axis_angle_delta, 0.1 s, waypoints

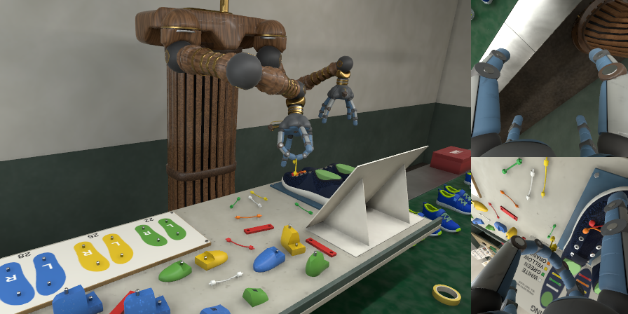R 513 14 160, 40 -33 -85, 49 87 -10, 0, tips 0 -8 163, 136 0 166, 0 9 163, -131 0 169. L 267 605 220, 0 0 -100, 0 -100 0, 195, tips 0 110 179, 110 0 179, 0 -110 179, -110 0 179. Base. Camera 1336 -947 557, -74 60 -31, 62 79 4

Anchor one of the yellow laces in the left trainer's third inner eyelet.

right position: 1.0 3.6 -1.2; rotation: 0.47 0.06 -0.88 16.5; thumb: 0.0 0.3 -0.3; index: 0.1 0.0 -0.1; middle: 0.0 -0.5 -0.4; ring: 0.1 0.0 0.1
left position: 0.0 0.0 -0.1; rotation: 0.17 -0.99 0.01 0.1
base: 0.0 0.0 0.0
